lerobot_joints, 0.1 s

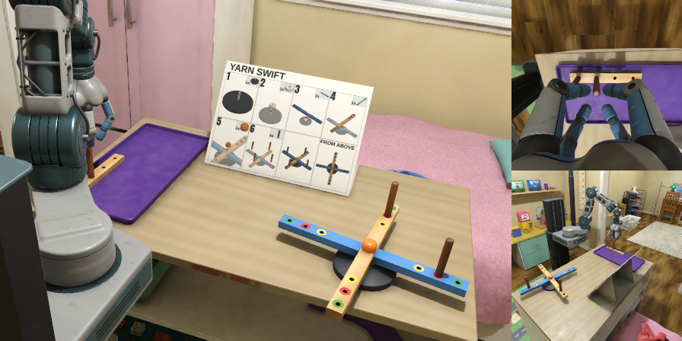R joints -44 20 6 123 0 51 70, 460 242 143, 0 0 -100, 70 -72 0, 36, tips 0 -28 157, 27 0 158, 0 27 157, -27 0 158. Torso joints 585. Base. Camera -529 -485 773, 82 24 -51, 32 -95 7
{"j1.pos": -44.1, "j2.pos": 19.7, "j3.pos": 6.0, "j4.pos": 123.2, "j5.pos": 0.1, "j6.pos": 50.8, "j7.pos": 70.3, "grip.pos": 22, "thumb_x.pos": 0.0, "thumb_y.pos": -27.6, "thumb_z.pos": 157.3, "index_x.pos": 27.4, "index_y.pos": 0.0, "index_z.pos": 157.5, "middle_x.pos": 0.0, "middle_y.pos": 27.2, "middle_z.pos": 157.4, "ring_x.pos": -27.2, "ring_y.pos": 0.0, "ring_z.pos": 157.6, "t1.pos": 584.6, "forward.pos": 0.0, "left.pos": 0.0, "turn_left.pos": 0.0}

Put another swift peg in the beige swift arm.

{"j1.pos": -44.1, "j2.pos": 19.7, "j3.pos": 6.3, "j4.pos": 123.3, "j5.pos": 0.1, "j6.pos": 50.4, "j7.pos": 70.3, "grip.pos": 22, "thumb_x.pos": 0.0, "thumb_y.pos": -27.5, "thumb_z.pos": 157.3, "index_x.pos": 27.8, "index_y.pos": 0.0, "index_z.pos": 157.6, "middle_x.pos": 0.0, "middle_y.pos": 27.1, "middle_z.pos": 157.4, "ring_x.pos": -27.9, "ring_y.pos": 0.0, "ring_z.pos": 157.3, "t1.pos": 584.6, "forward.pos": 0.0, "left.pos": 0.0, "turn_left.pos": 0.0}
